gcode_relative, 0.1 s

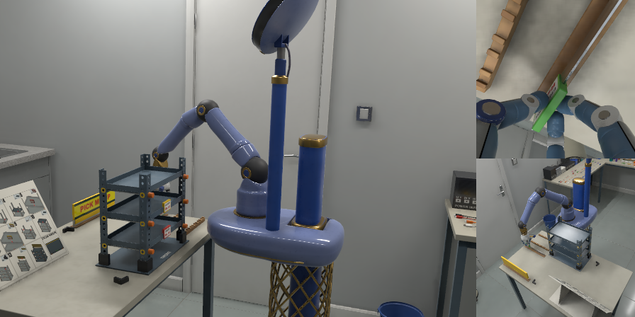R 548 -137 46, 0 0 -100, 100 3 0, 9, tips 0 -17 147, 6 5 147, -12 7 146. Base. Camera -496 1843 738, 32 -93 -20, -94 -33 3

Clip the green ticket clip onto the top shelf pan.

G91 G1 X0.0 Y0.0 Z0.0 A0.0 B0.0 C0.0 S16.5
M100 (thumb) 0.0 10.3 -8.1
M100 (index) -11.0 -6.3 -14.4
M100 (middle) 10.8 -6.6 -13.3
